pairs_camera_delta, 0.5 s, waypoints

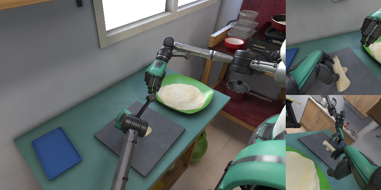R 57 -20 839, -13 89 43, -46 33 -82, 40, tips 15 19 125, 24 75 125, 6 75 126, -10 40 66, -22 39 59. L -30 113 739, 33 42 85, 75 42 -50, 23, tips 15 -20 124, 15 -73 125, 6 -43 75, -10 -40 66, -21 -39 60. Base. Camera 611, 0 -76 -65

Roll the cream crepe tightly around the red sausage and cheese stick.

R: grip=+9 thumb thumb_x=+0 thumb_y=-14 thumb_z=+1 index index_x=-3 index_y=+14 index_z=+2 middle middle_x=-1 middle_y=-16 middle_z=-13 ring ring_x=+0 ring_y=+0 ring_z=+0 little little_x=+0 little_y=+0 little_z=+0 | L: position x=+0 y=+0 z=+0 rotation rx=-0.6 ry=-0.4 rz=+0.4 grip=+1 thumb thumb_x=+0 thumb_y=+0 thumb_z=+0 index index_x=+0 index_y=+1 index_z=+0 middle middle_x=+0 middle_y=+0 middle_z=+0 ring ring_x=+0 ring_y=+0 ring_z=+0 little little_x=+0 little_y=+0 little_z=+0 | base forward=+0 left=+0 turn_left=+0.0
